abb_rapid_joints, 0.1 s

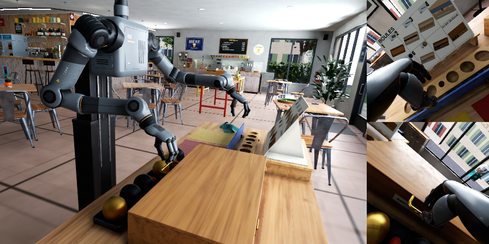R joints -36 13 -18 127 -13 -50 24, 385 -250 136, 10 -2 -99, 99 -10 10, 11, tips 18 34 122, 25 60 124, 6 64 124, -14 65 121. L joints 13 51 -19 97 42 -55 18, 606 369 200, 0 0 -100, -99 10 0, 43, tips 17 -18 123, 26 -76 125, 6 -79 124, -16 -81 121. Torso joints 810. Base. Camera 658 -1013 495, -26 93 -26, 96 29 6
T_ROB_R: MoveAbsJ [-35.5,13.3,-18.2,127.5,-13.3,-50.1,24.2], vmax, fine, tool0;
T_ROB_R: g_MoveTo 11.3;
T_ROB_R: Set_thumb [17.8,34.4,122.1];
T_ROB_R: Set_index [24.7,60.5,123.6];
T_ROB_R: Set_middle [5.6,63.9,124.1];
T_ROB_R: Set_ring [-14.2,65.2,121.2];
T_ROB_L: MoveAbsJ [12.6,51.4,-19.4,96.5,41.7,-55.0,18.2], vmax, fine, tool0;
T_ROB_L: g_MoveTo 43.2;
T_ROB_L: Set_thumb [17.0,-18.2,123.3];
T_ROB_L: Set_index [26.2,-76.5,124.5];
T_ROB_L: Set_middle [5.6,-79.4,124.0];
T_ROB_L: Set_ring [-15.6,-80.6,121.0];
Set_torso [810.3];
Set_base [0.0,0.0,0.0];

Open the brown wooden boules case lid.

T_ROB_R: MoveAbsJ [-35.5,13.4,-18.2,127.5,-13.2,-50.1,24.1], vmax, fine, tool0;
T_ROB_R: g_MoveTo 19.2;
T_ROB_R: Set_thumb [17.3,28.9,123.5];
T_ROB_R: Set_index [24.9,64.9,124.8];
T_ROB_R: Set_middle [5.6,64.8,124.6];
T_ROB_R: Set_ring [-14.6,65.9,121.2];
T_ROB_L: MoveAbsJ [12.7,51.4,-19.4,96.5,41.6,-55.1,18.3], vmax, fine, tool0;
T_ROB_L: g_MoveTo 49.9;
T_ROB_L: Set_thumb [17.0,-13.2,123.5];
T_ROB_L: Set_index [26.4,-79.4,125.0];
T_ROB_L: Set_middle [5.6,-79.8,124.6];
T_ROB_L: Set_ring [-16.0,-81.1,120.9];
